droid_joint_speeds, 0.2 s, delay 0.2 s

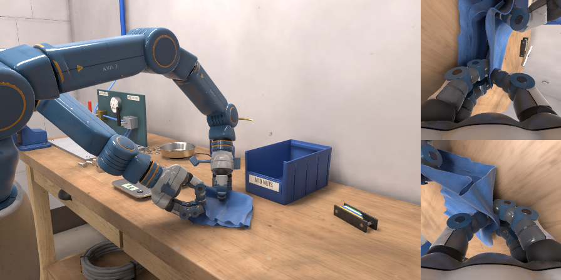R joints 32 60 -15 59 -19 70 -29, 394 -536 30, -42 0 -91, 91 0 -42, 0, tips 0 -7 111, 17 9 114, -17 9 114. L joints -37 96 33 74 22 -18 102, 292 -479 51, 15 -81 -57, 11 -56 82, 0, tips 0 9 112, 16 -8 115, -15 -8 114. Torso joints 282. Camera -481 -541 385, 97 4 -23, 4 -100 0

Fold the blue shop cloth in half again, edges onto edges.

[0.00, 0.00, 0.00, 0.00, 0.00, 0.00, 0.00, 1.00, 0.000, 0.000, 0.000, 0.000, 0.000, 0.000, 0.000, 0.000, 0.000, -0.11, -0.13, -0.06, 0.00, 0.24, -0.01, 0.02, 1.00, 0.000, 0.000, 0.000, 0.000, 0.000, 0.000, 0.000, 0.000, 0.000, 0.000]
